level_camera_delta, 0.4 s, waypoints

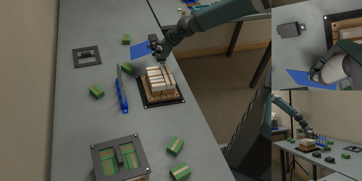R 62 634 869, -73 30 61, 16 95 -27, 0, tips 15 39 125, 17 51 125, 6 45 62. Base. Camera 769, 0 72 69, 100 1 0

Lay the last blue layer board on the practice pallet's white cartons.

R591498394500491500500t502510497i500497498m500500500 B500500500
